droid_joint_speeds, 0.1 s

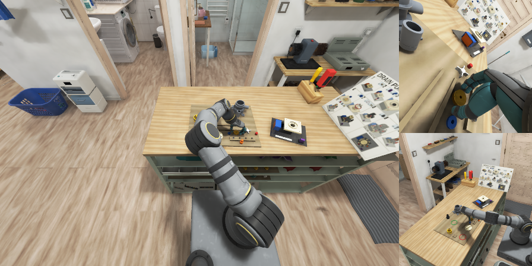R joints -44 64 -58 85 17 61 96, 516 -60 26, 0 0 -100, -21 -98 0, 39, tips 12 13 104, 20 65 105, 5 65 105. Torso joints 594. Base. Head 0 53. Camera 14 159 678, 60 0 -80, 0 -100 0

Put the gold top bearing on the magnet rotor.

[0.00, 0.01, 0.01, 0.00, 0.00, -0.01, 0.00, 0.51, 0.000, 0.000, 0.000, 0.000, 0.000, 0.000, 0.000, 0.000, 0.000, 0.000, 0.000, 0.000, 0.00, 0.00, 0.00]
